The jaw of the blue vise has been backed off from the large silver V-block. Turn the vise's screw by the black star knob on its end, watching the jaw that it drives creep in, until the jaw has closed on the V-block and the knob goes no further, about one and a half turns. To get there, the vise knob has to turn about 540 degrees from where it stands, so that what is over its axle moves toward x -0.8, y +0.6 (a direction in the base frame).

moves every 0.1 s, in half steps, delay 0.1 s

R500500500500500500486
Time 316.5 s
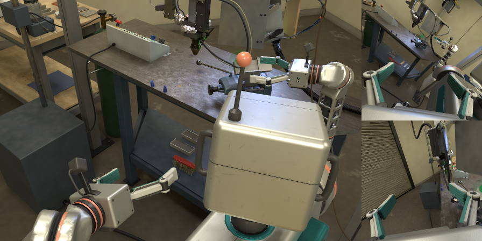C538 R567648508409512539540504592144e628724471 L481643380546532583586463466144e402690317

R496504499502498501500
R486510496507494502475
R469520495513490502500
R454528493520486504486
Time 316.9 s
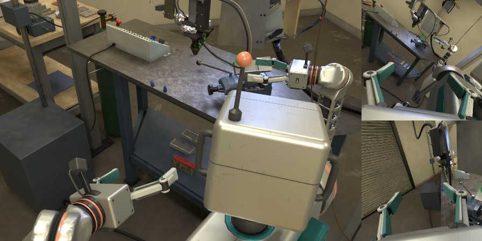C538 R566649507408511538538503592117e627725470 L481643380546532583586463466144e402690317

R434538495529484506500
R415546501536484510485
R395550513543490510500
R383548528543498512485e401584457
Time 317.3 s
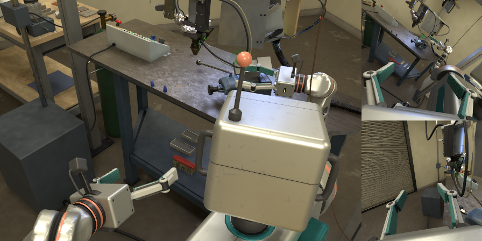C538 R554656507405501530530488595089e619735467 L481643380546532583587463467144e402690317

R379544541546508513500e394576455
R377540550544516514486e391570452
R377536557543522512500e393560451
R379532562541526510500e391550452
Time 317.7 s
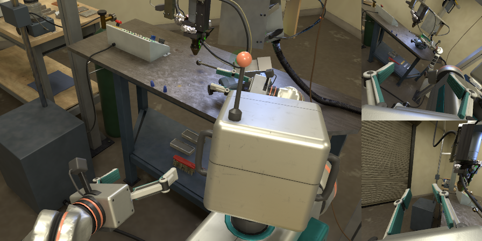C538 R534663514406486533535466587062e602748460 L481643380546532583587463467144e402690317

R380530566539528511500e387540451
R381528570537530512500e382534450
R382528572536532510500e381524453
R382526574536534510500
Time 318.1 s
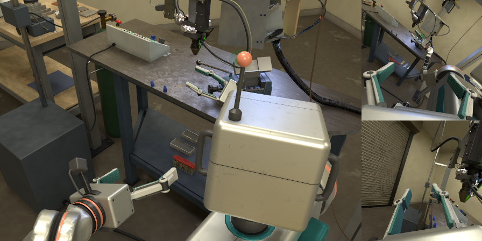C538 R514668525414471542551451571062e584755452 L481643380546532583587463467144e402690316

R388524572535534510500
R398520569530532510500
R412518562526528509500e422490484
R430516553519524507500
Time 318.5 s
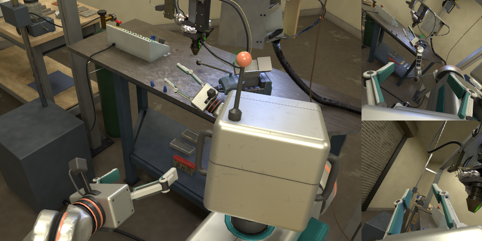C538 R495671536424457549565442550062e566757446 L481643380546532583587463467144e402690317

R453514537512516505500
hold
R492504509502504499500
hold
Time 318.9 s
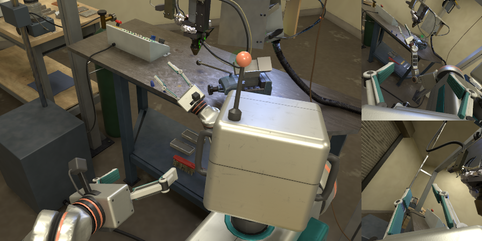C538 R487673542430451552570441539062e558755445 L481643380546532583587463467144e402690316

hold
hold
R501506502e512506507 L499506502e495502491
R499522502e532520517 L497518503e489508476
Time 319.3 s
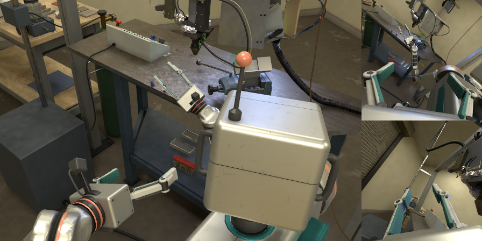C538 R487673542430452553570441539062e558755445 L481643380546532583586463466144e402690316

R497544503499500498500e547540525 L495536504499500498500e478516469
R497564503e552556526 L493552504497500497500e472528469
R497578503498500499500e551564524 L492568507e470544471
R497576503498500499500e542564521 L485578513496500495500e474562483
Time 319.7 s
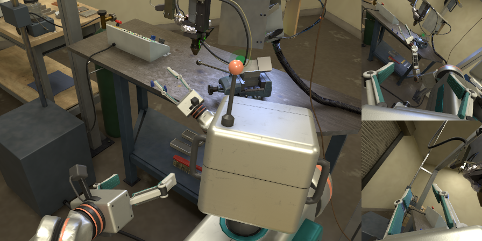C538 R487681543430453553570440539062e564760448 L480649381546532583586461467144e400693312

R498570501e533562519 L475588522493502490500e479586494
R498562501e520562517 L465592530490502486500e483600505
R498558501e513562515 L460596533487502485500e483606514
R498554501e507562515 L460594533487500485500e484606515
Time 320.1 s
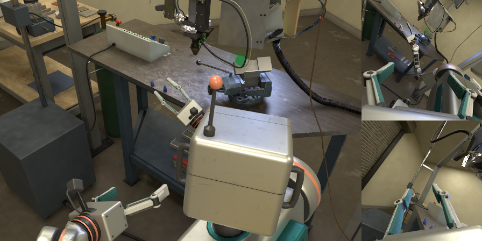C538 R486693543429454554569440540062e571771451 L476664384548533581584455469144e396706310

R500550500e507562515 L460598533486500483500e486608515
R502548499e504562513 L458602534486500483500e487610512
R502546499e502562514 L458606534486500483500e487612512
R503540497e498562515 L460606533486500483500e487610512
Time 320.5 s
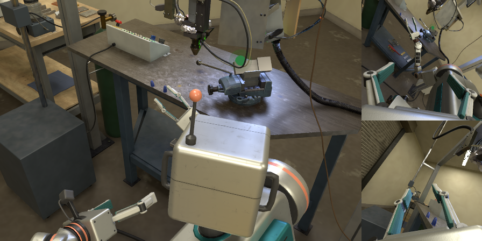C538 R486702543429454554569440540062e572782453 L469681390552535578579445473144e393724312

R505528496502500501500e491562519 L467592529487500485500e485598519
R505512496503500503500e487550519 L477568520490500488500e484570522
R505494496504500505500e490528516 L488536510
R505488494e497508509
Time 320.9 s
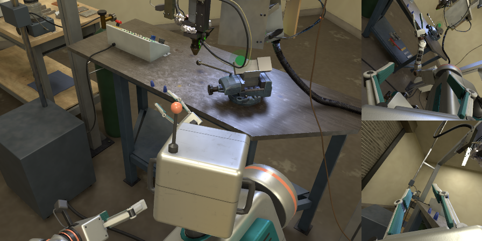C538 R487707543430453553570440539062e570792456 L463696395554536576574437477144e391741315

Re503498503 L502502499
hold
hold
hold
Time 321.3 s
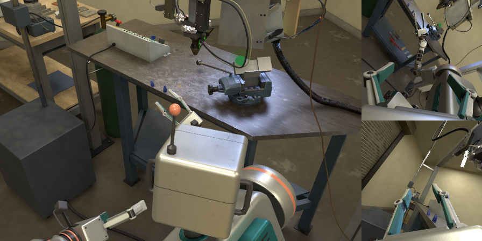C538 R487705542430452553571441539062e570793457 L464696395555536576574437477144e390743316

R494500514502504501500
R485502534506510505500
R474502558509518508500
R467504575510524512500
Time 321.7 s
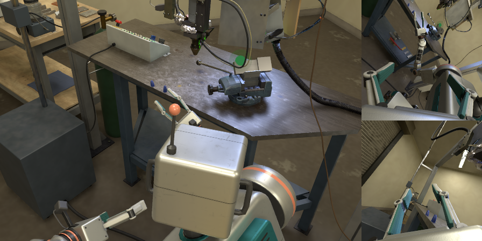C538 R486705545433450554573441536062e569793458 L463696395555536576574437477144e390743316

R462500593510532514500
R457500605510538518500
R457498605508544519500
R462496600505546517500
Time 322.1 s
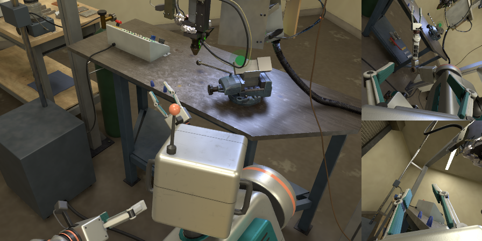C538 R480705561448441562583446518062e559790463 L464696395554536576574437477144e390743316

R468492585502548514500
R473488575500548513500
R478486563497548511500
R484484555493550511500
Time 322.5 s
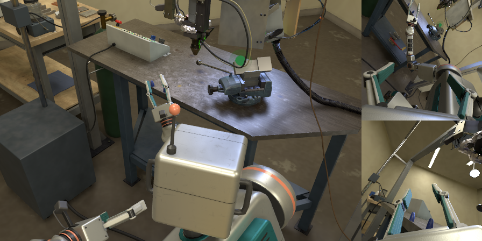C538 R474703575472435571588454493062e538783466 L464696395554536576574437477144e390743316

R491482547490550509500
R495480537487548506500
R499480532485548505500
R504480526482546503500
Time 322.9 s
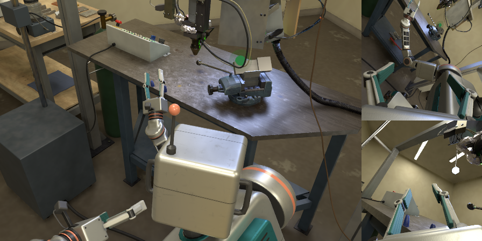C538 R473700583496438578585457470062e518772465 L463696395554536576574437477144e390743316

R506478521480546504500
R511478515478546505500
R514478512476544503500
R516480510474544504500
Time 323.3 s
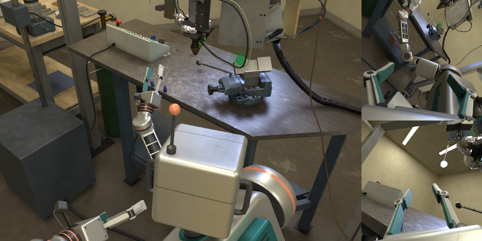C538 R474696587519447582576455453062e503758463 L463696395555536576574436477144e390743316

R519482507473542502500
R522482504471542502500
R525484501471540501500
R529484498469540501500
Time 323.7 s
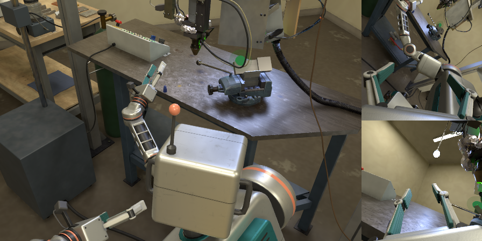C538 R478693588540459582563447443062e494743464 L463696395555536576574436477144e390743316

R532488494469538501500
R535490491467538502500
R538494486465536502500
R541496483465536502500
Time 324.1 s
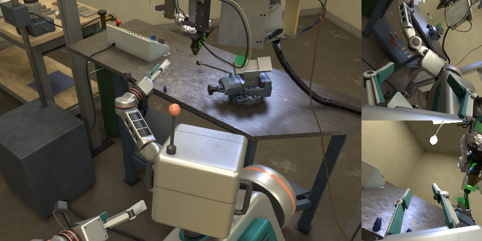C538 R483691587558474577550437441062e491727468 L463696395555536576574436477144e390743316

R545500478465534500500
R550504472465534500500
R556512466463534501500
R560516458461532502500e504476511
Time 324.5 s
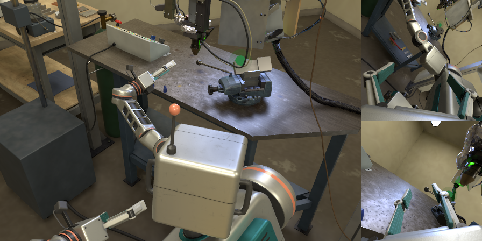C538 R491691583573489568538425446062e492715472 L463696395555536576574436477144e390743316

R566524450461532502500
R573530444460530500500e490522482
R575538437460528500500e485538473
R574538435462526499500e484548469
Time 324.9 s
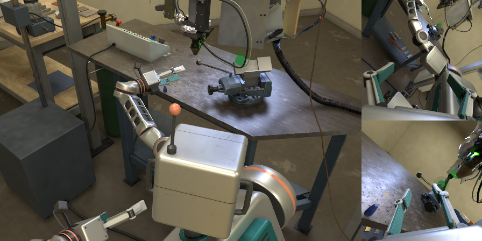C538 R502696575583503555530414459062e492714472 L463696395555536576574436477144e390743316

R570538437466522500500e487548471
R562536443472518498500e490548476
R550528453479514498500e496540480
R539522463485512498500e498530486
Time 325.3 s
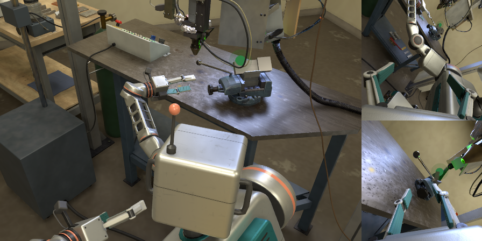C538 R513702565589512543525407473062e490722466 L463696395555536576574436477144e390743316

R523514478489508499500
hold
R503502497498502501500
hold
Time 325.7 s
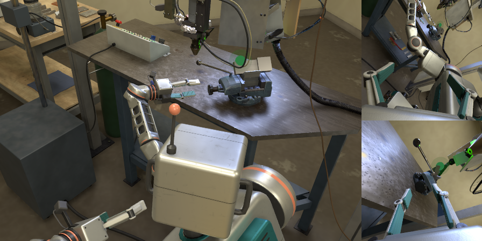C538 R517704562591514539524405478062e489726464 L463696395555536576574436477144e390743316

hold
hold
R514508506501506498500
R530514510503510495500
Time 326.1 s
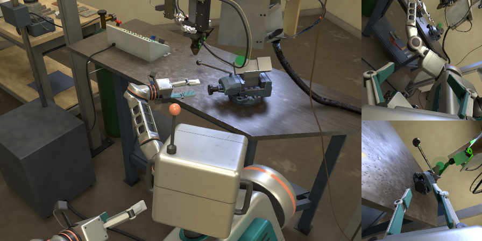C538 R517704562591514539524405478062e489726464 L463696395555536576574436477144e390743316

R546522515503516491500
R553524517503518491500
R558520518505520490500
R562514517503520491500
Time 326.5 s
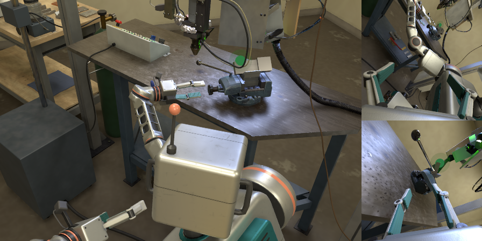C538 R524707564595509531517405474062e492728469 L463697395555536576574436477144e390743316

R557510516503518491500
R546506513501516491500
R534504508502512493500
R523502506503508497460
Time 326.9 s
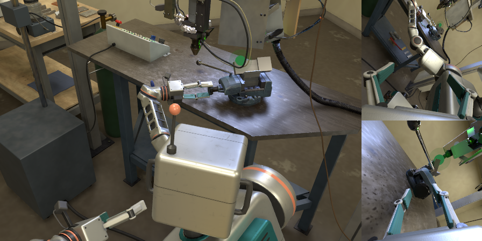C538 R533709567598503521509405471062e498729476 L463696395555536576574436477144e390743316

R514500504502504499460
R505500503502502499460
R502500499502500499460
R502500499511500501490
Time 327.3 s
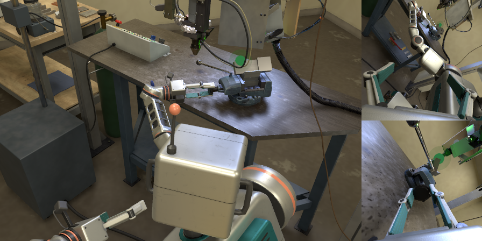C538 R536709567598502518507405470045e500728479 L463696395555536576574436477144e390743316

R502500499544502507490
R502500499584502514490
R502500499617502520500
R502500499632504522500
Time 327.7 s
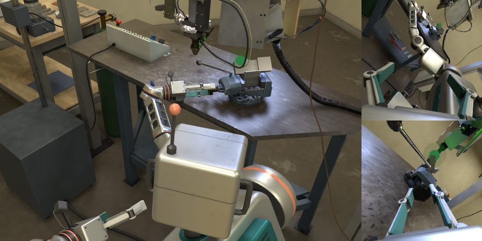C538 R536709567598502518512418444045e500729479 L463696395555536576574436477144e390743316

R502500499639504524500
R502500501641504524500
R501502502642506526500e504494505
R501502502642506526500
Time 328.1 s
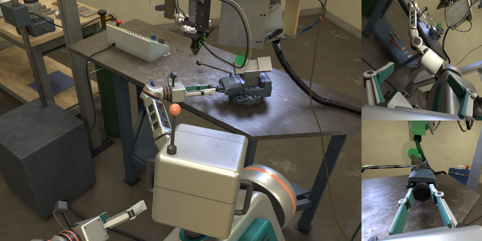C538 R536709567598502519520486403045e500731479 L463696395555536576574436477144e390743316

R501502502642506526500
R501502502642504526500
R501502504642504527500
R501500504642502527500
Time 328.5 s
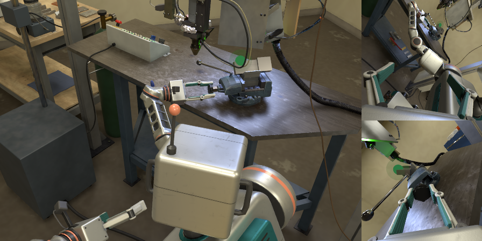C538 R536709567598501519514564424045e501731479 L463696395555536576574436477144e390743316

R501500504640502528500
R501500504638502527500
R499500504623502525500e499488504
R499500504603500521500
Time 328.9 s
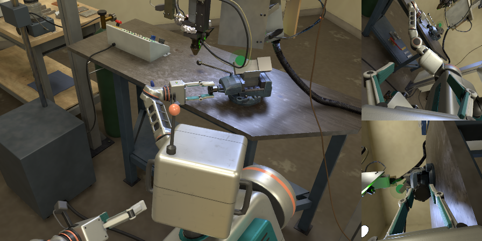C538 R536709567598501518500600495045e502732480 L463696395555536576574436477144e390743316

R499498504569500514500
R499498504540500509515
hold
hold
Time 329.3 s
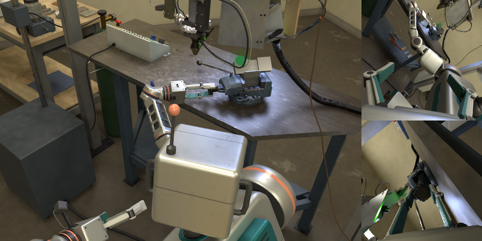C538 R536709567598501517493594534045e501731480 L464696395555536576574436477144e390743316

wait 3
R500500500
hold
hold
R500500500460498493500
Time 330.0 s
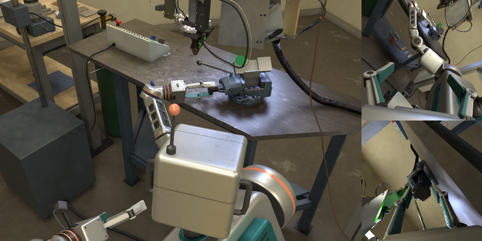C538 R536709567598502518492593535060e501731480 L463696395555536576574436477144e390743316

R500500500418498485500
R500500500380498478500
R500500500365498477500e497494497
R500500500361498476500
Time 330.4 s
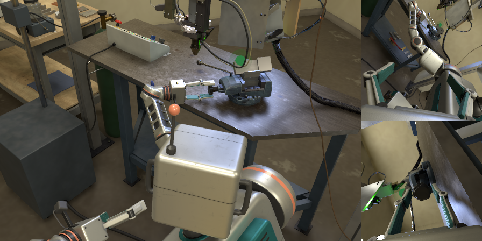C538 R536709567598502518498600499060e501731480 L463696395555536576574436477144e390743316

R500500500359498476500
R500500500358498474500
R500500500358498474500
R500500500358498474500
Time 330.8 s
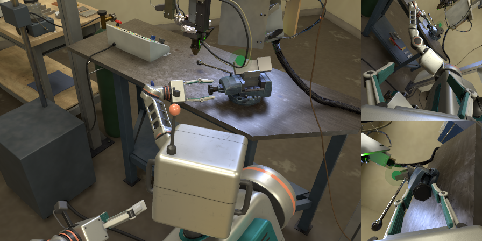C538 R536709567598502518512567427060e501730480 L463696395555536576574436477144e390743316

R500500500359498476500e494494495
R500500500359498476500
R500500500359498476500
R500500500358498474500
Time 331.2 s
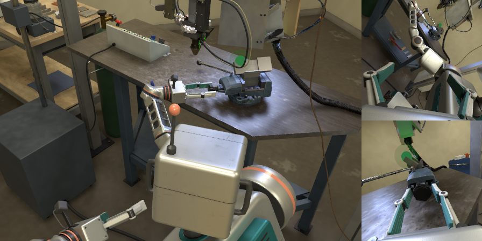C538 R536709567598502518518490402060e500729479 L463696395555536576574436477144e390743316

R500500500363498475500
R500500500376498477500
R500500500399498483460e496494495
R500500500436498488460
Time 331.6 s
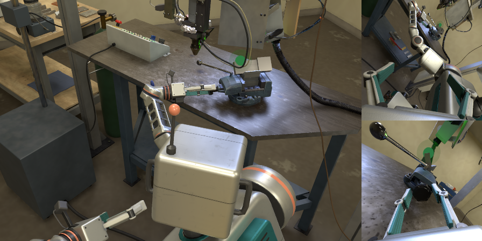C538 R536709567598502518512421440060e500729479 L463696395555536576574436477144e390743316

R501500498469500495460
R501500498493500498460
R501500498509500501490
R501500498544500507490
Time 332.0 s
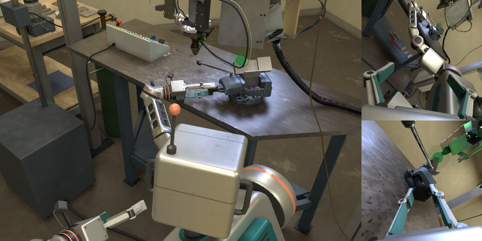C538 R536709567598502518508407465046e500729479 L463696395555536576574436477144e390743316

R501500498584502516490
R501500498620502522500
R501500498635502523500
R499502498642502526500
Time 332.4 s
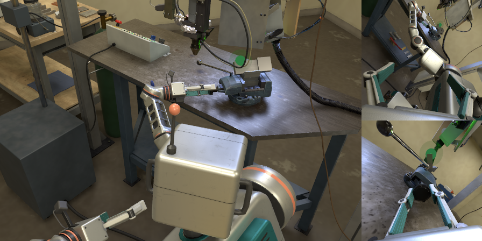C538 R536709567598502518514427433045e500729479 L463696395555536576574436477144e390743316

R500502500644504525500
R500502500644504525500e501496504
R500502500642504526500
R500502500642504526500
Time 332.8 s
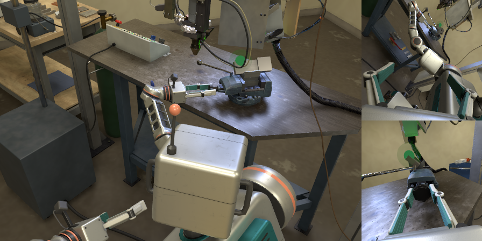C538 R536709567598501519519501402045e500731479 L464696395555536576574436477144e390743316

R500502500642504527500
R501502502642504527500
R501502502643504529500
R501502502643504529500
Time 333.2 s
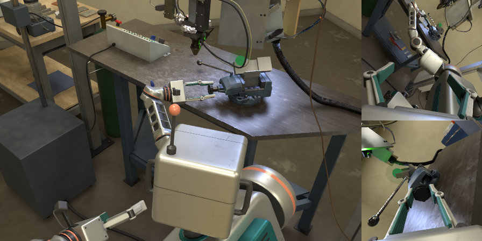C538 R536709567598500519512575435045e501732479 L463696395555536576574436477144e390743316

R499500502640502528500
R499500502625502524500
R499500502603500521500
R499500502569500514500
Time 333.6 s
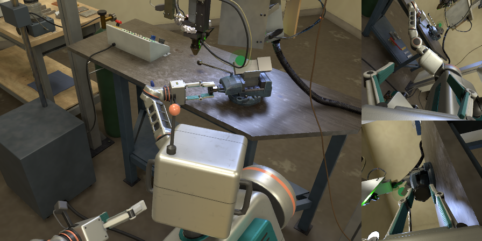C538 R536709567598501518498600508045e502732480 L464696395555536576574436477144e390743316

R499498502542500508514
hold
hold
R501500502
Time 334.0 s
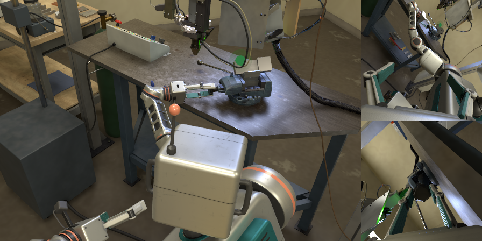C538 R536709567598501518492592539051e502732480 L464696395555536576574437477144e390743316

R502502501501500502500
hold
R500500500
hold
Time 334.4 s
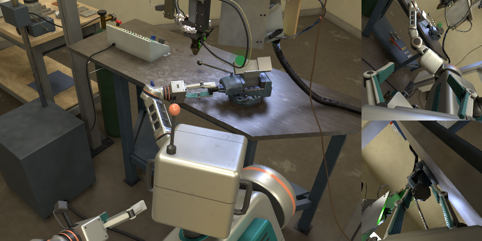C538 R536709567598502518491591540060e502731480 L463696395555536576574436477144e390743316

hold
hold
R500500500453498491500e494496495
R500500500409498484500
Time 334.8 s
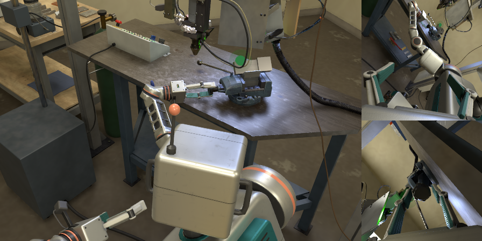C538 R536709567598502518491591540060e502731480 L463696395555536576574436477144e390743316

R500500500372498479500
R500500500361498476500
R500502500358498474500
R500500500358498474500
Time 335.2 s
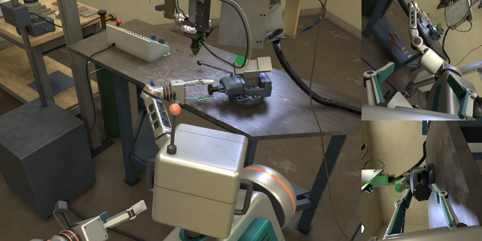C538 R536709567598502518503596471060e501730480 L463696395555536576574436477144e390743316

R499500498358498474500
R500500500359498476500
R500500500359498476500e494494495
R500500500361498476500
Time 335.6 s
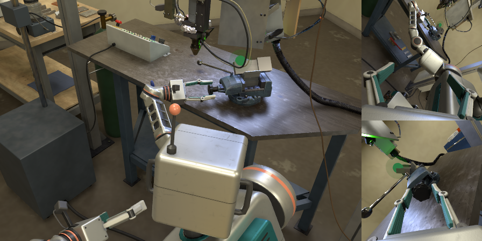C538 R536709567598502518515542411060e501731480 L463696395555536576574436477144e390743316

R500498500360498474500
R500500500358498474500
R500500500358498474500
R500500500361498476500e494492495
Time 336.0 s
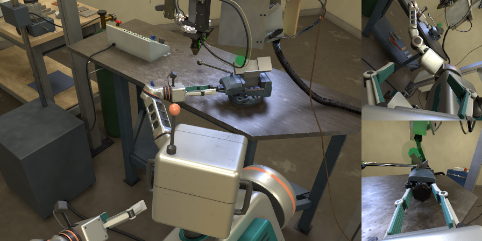C538 R536709567598502518517461409060e501730479 L463696395555536576574436477144e390743316

R500500500372498479500
R500500500392498481460
R500500500428498489460
R500500500465500494460
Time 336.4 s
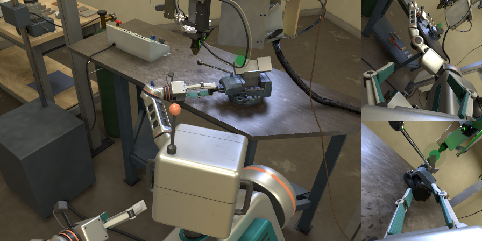C538 R536709567598502518509410458048e500728479 L464696395555536576574437477144e390743316

R500500500491500499490
R500500500506500500490
R500500500535500506490
R500500500571500512500
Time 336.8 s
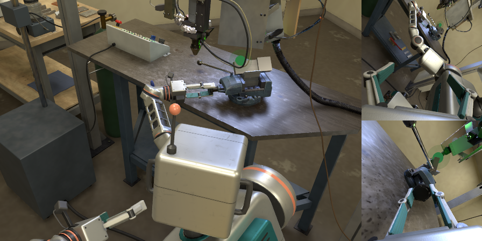C538 R536709567598502518508407465046e500729479 L463696395555536576574436477144e390743316

R500500500606502518500
R500500500626502522500
R500500500637502523500
R500500500641504524500
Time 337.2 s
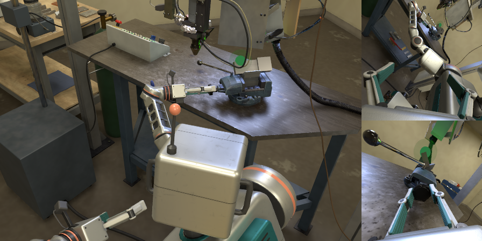C538 R536709567598502519516444419046e500730479 L464696395555536576574436477144e390743316

R500500500642504526500
R500500500642504526500
R500500500642504526500e501492504
R500500500642506526500
